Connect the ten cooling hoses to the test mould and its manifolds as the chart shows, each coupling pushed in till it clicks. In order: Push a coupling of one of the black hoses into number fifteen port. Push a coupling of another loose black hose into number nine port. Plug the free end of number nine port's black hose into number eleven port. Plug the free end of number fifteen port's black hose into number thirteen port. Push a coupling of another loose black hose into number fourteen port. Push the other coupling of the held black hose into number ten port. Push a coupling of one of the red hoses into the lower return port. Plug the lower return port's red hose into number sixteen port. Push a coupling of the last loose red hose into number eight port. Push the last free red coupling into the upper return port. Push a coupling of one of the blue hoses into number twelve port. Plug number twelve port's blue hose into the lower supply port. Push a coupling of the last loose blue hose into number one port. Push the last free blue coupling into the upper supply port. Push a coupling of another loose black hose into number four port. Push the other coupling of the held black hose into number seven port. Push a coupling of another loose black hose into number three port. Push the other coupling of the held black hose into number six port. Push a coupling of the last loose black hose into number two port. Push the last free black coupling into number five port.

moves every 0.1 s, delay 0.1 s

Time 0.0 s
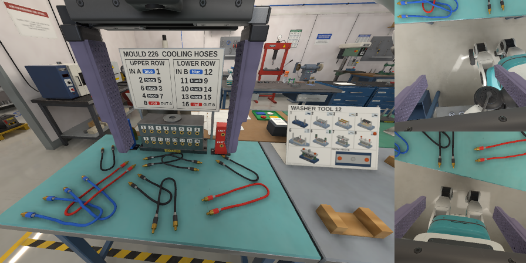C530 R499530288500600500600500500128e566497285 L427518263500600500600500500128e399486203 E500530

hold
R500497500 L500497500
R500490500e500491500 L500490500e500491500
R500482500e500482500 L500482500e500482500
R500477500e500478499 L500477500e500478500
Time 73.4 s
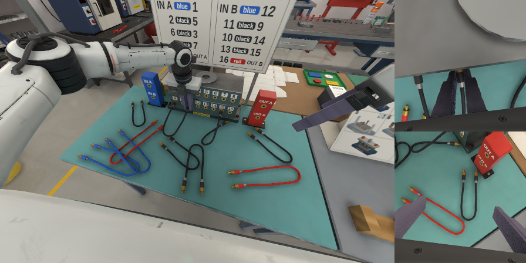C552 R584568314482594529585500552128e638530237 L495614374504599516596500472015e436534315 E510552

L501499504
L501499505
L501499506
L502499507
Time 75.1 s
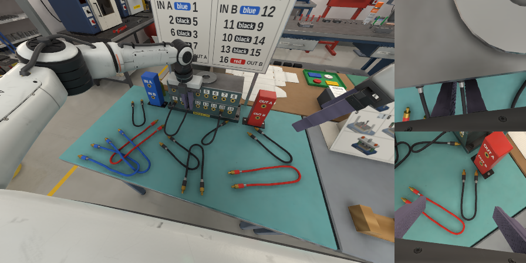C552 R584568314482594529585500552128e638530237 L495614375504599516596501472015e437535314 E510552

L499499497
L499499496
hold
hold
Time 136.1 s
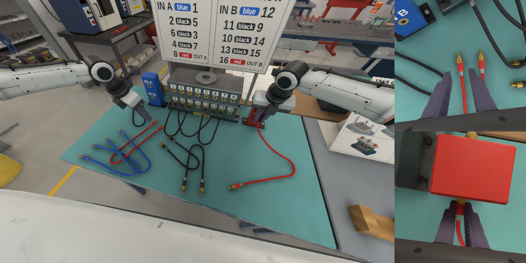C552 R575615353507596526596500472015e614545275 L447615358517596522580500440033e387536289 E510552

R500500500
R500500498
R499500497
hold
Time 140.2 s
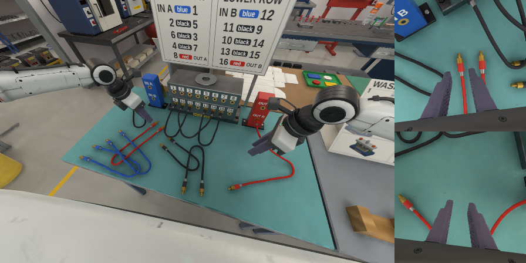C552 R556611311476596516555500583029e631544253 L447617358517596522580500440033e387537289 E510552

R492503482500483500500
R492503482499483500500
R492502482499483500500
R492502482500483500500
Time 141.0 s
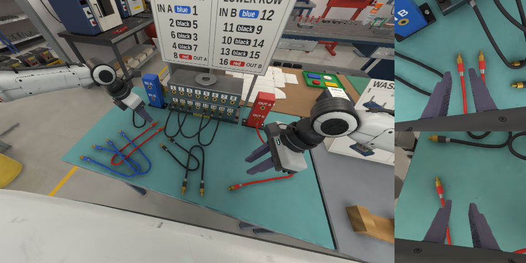C552 R549613295471596502505500600033e632545252 L447616358517596522580500440033e387537289 E510552

R492502483499484500500
R492504483500484500500
R492509484500486500500
R492514488500490500500
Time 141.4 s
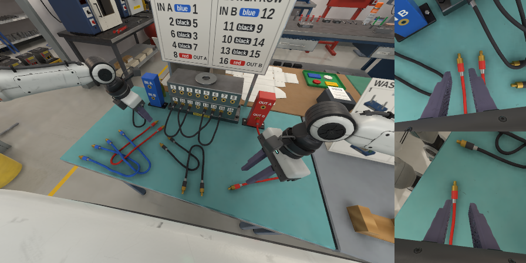C552 R546615288471596495481500598033e630546254 L447616358517596522580500440033e387536289 E510552

R494516492500494500500
R496513496
R497509498
R498504499500500500500
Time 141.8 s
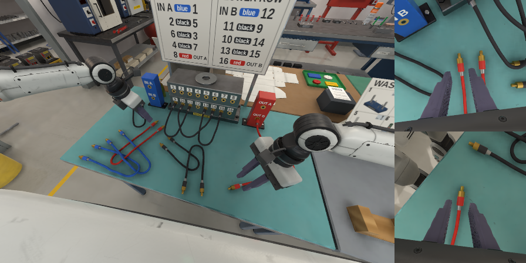C552 R543620285472596493476500597033e629549256 L447616358517596522580500440033e387536289 E510552

R500501500
hold
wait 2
R499502500
R498505500
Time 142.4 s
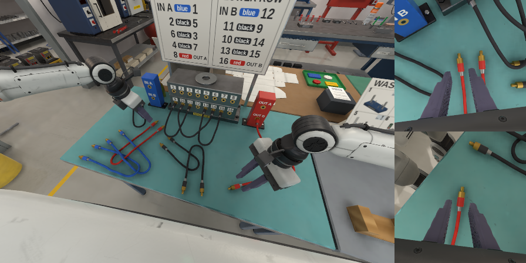C552 R543621285472596493476500597033e629549256 L447616358517596522580500440033e387536289 E510552

R496510500
R494514500
R494515499
R495514499500499500500
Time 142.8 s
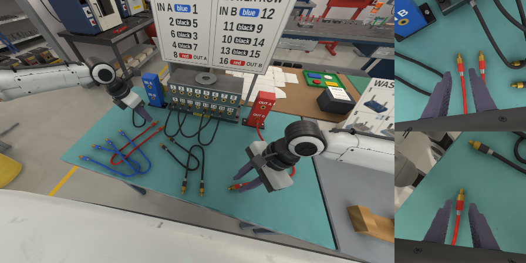C552 R541626285472596493476500597033e627552257 L447616358517596522580500440033e387536289 E510552

R496511499
R498506499
R499504499
R499503500
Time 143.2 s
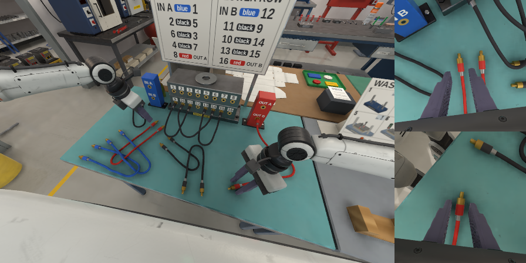C552 R540630285472596492475500597033e627554258 L447616358517596522580500440033e387536289 E510552

R499503500
hold
R500502500
hold
hold
R500502500500500500467
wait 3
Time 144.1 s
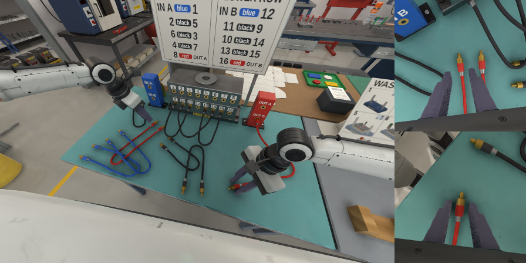C552 R540630285472596493475500597033e626554259 L447616358517596522580500440033e387536289 E510552

hold
hold
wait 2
R500499500500501500500
R500494501
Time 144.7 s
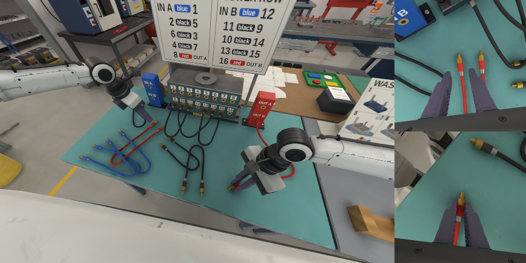C552 R540630285472596493475500597015e626554258 L447616358517596522580500440033e387536289 E510552

R499487504500503500500
R499483506500506500500e502490501
R500485510500511500500
R501489513500515501500
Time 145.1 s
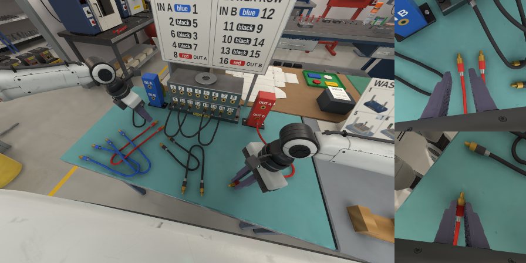C552 R540625287472596495482500598015e627551259 L447616358517596522580500440033e387536289 E510552

R501492515500517501500
R500494517500517500500
R499495518500518500500
R499494518500518500500
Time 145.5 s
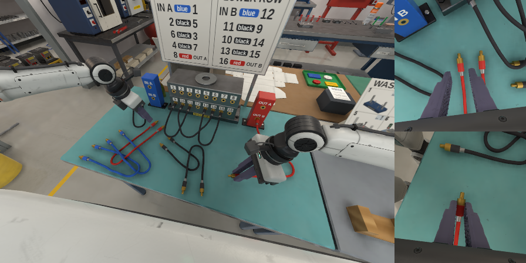C552 R540622294471596502508500600015e627551259 L447616358517596522580500440033e387536289 E510552

R500494518500518500500
R500495518500518500500
R499495518500518500500e496495508
R499494518500518500500
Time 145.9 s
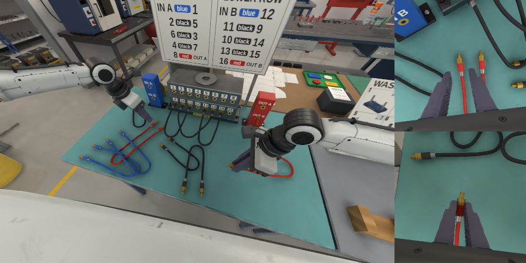C552 R540619302472596510535500594015e625549261 L447616358517596522580500440033e387537289 E510552

R500493517500518500500
R500494517500518500500
R500496517500518500500
R501496518500518499500
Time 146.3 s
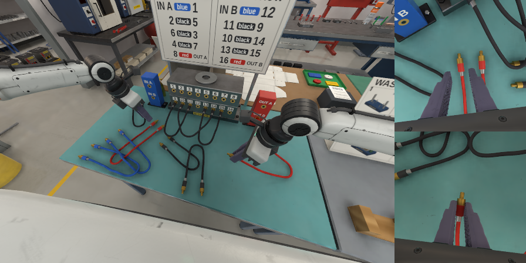C552 R540616310476596517560501580015e623548265 L447615358517596522580500440033e386536289 E510552

R500497518501518499500
R499498518501518500500
R500499517500518500500
R501499517500518500500
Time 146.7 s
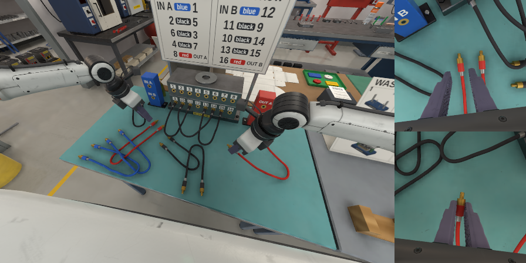C552 R540614318482596523579500561015e619548269 L447615358517596522580500440033e387536289 E510552

R500500516500518500500
R500500517500518500500
R500499517500518500500
R499499517501518500500
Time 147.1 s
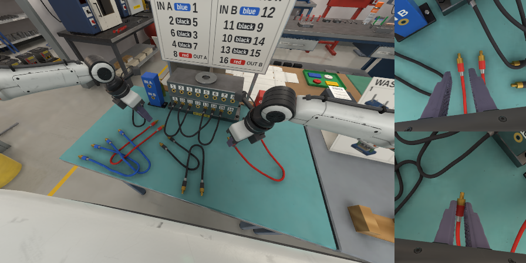C552 R540614325489596527593500537015e614549274 L447615358517596522580500440033e387536289 E510552

R500500516501518500500e486498511
R500500517500518500500
R501499517500517500500
R500500517500517500500
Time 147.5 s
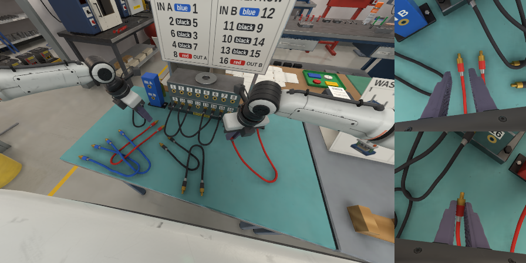C552 R540615332497596529600500509015e608549279 L447616358517596522580500440033e387536289 E510552

R500500520501517500500
R500500524501517500500
R500501529500515500500
R501502533500512500500
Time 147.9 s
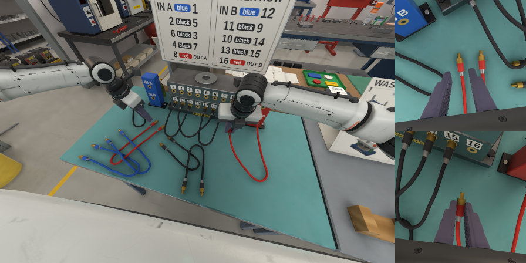C552 R540615342505596529599500484015e599550284 L447616358516596522580500440033e387536289 E510552

R502502533501509500500
R503501528501505500500e485497507
R503501519501502500500
R503500511
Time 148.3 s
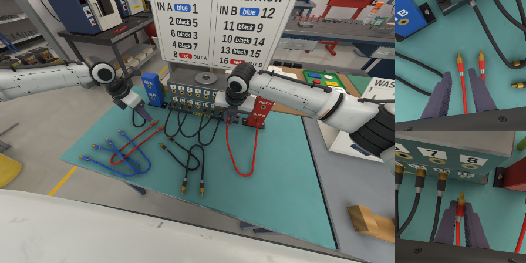C552 R541616355508596527596500472015e592549287 L447616358516596522580500440033e387536289 E510552

R502500505
hold
hold
hold
R501500501
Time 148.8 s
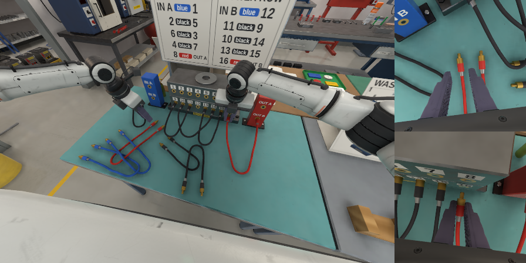C552 R542616357508596528596500472015e592549287 L447616358517596522580500440033e387536289 E510552

R501500503499501500500
R501500503
R501500502500500500500
R501500502
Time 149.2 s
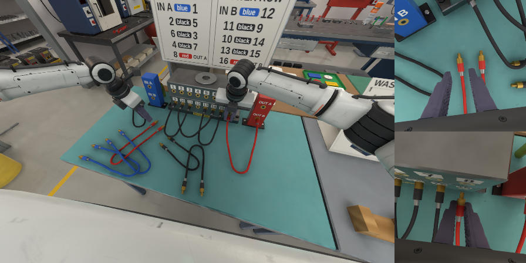C552 R542616358508596527596500471015e591549287 L447616358517596522580500440033e387536289 E510552

R501500502
R500500502
R500499502
R500499503
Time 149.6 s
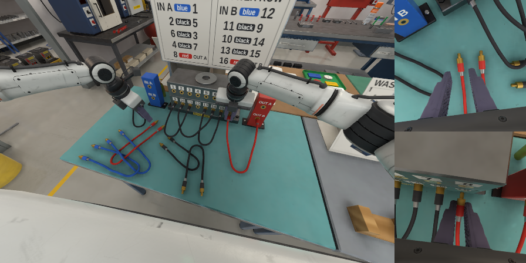C552 R543616359508596527596500471015e591549288 L447616358517596522580500440033e387536289 E510552

R501499503
R501500502
R501500502
R500499502
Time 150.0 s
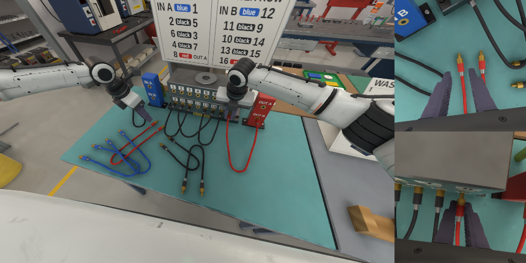C552 R543616360508596528596500471015e590549288 L447616358517596522580500440033e387536289 E510552

R500499503
R501499503
R501499503
R501500504
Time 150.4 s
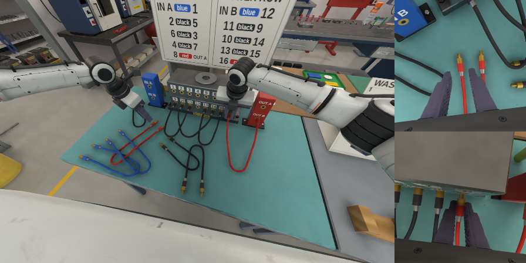C552 R543616360508596527596500471015e590549288 L447616358517596522580500440033e387536289 E510552

R501500504
R501500505
R501500505
R502500505
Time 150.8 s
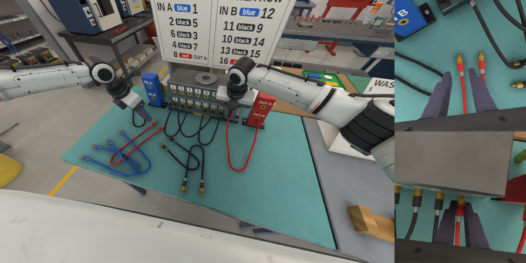C552 R543616361508596527596500471015e589549289 L447616358517596522580500440033e387536289 E510552

R502501506
R502501507
R502501507
R502501508
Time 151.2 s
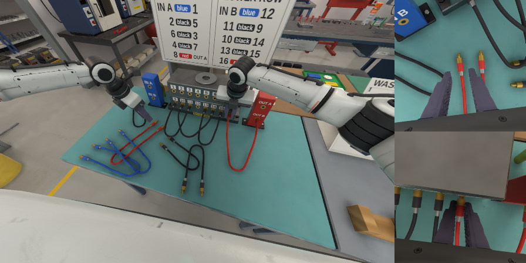C552 R543616362508596526596500471015e589549289 L447615358517596522580500440033e387536289 E510552

R503500509
R503500509
R503500510
hold
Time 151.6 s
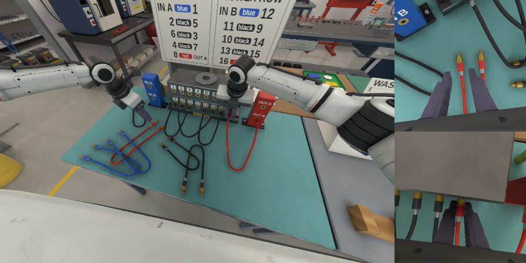C552 R544616362508596526596500471015e588549289 L447616358517596522580500440033e387536289 E510552

R502500508
hold
hold
hold
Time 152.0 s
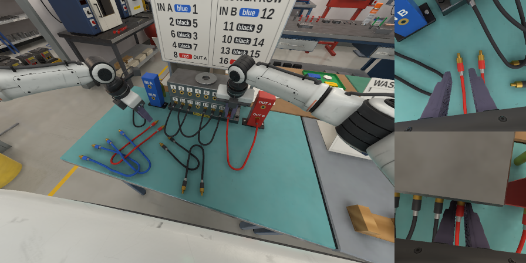C552 R544616363508596526596499471015e588549289 L447615358517596522580500440033e387536289 E510552

hold
R501500504
R500500499
R500500498
R499500497
hold
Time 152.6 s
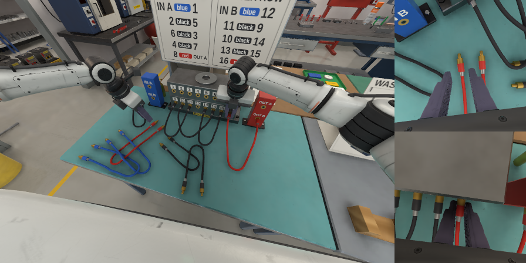C552 R544616362508596528596500471015e589549288 L447616358517596521580500440033e387536288 E510552

hold
hold
R500500498499500500514
R500500499499500500510
hold
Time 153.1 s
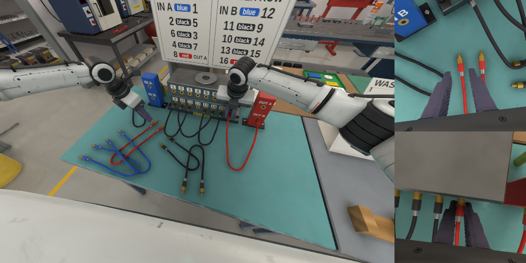C552 R544616362508596528596500471029e589549288 L447616358517596522580500440033e387536289 E510552

hold
hold
hold
hold
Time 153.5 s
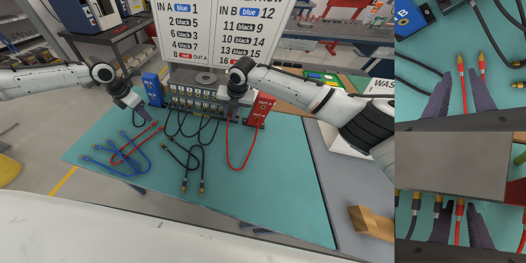C552 R544616362508596527596500471025e589549288 L447616358517596522580500440033e387536289 E510552

hold
R499496499
R499490497
R499482494
R501477491e509487498
R506477487500501500500
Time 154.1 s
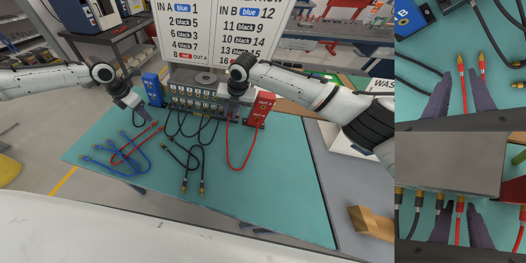C552 R543610360508596528596500471025e591546288 L447616358517596522580500440033e387536289 E510552

R512480483
R520485480500502500500
R526490478499503500500
R528494476499503500500
